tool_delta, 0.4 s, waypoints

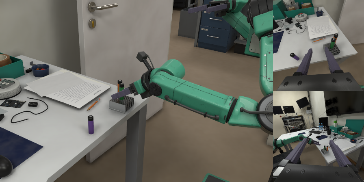R 247 203 1057, -81 7 -59, -56 22 80, 80. L -37 445 822, -63 58 51, 63 0 78, 44. Camera 550, 2 47 88, 100 -4 0

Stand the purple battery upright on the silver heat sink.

R500500500500500500500 L475385501519498486500
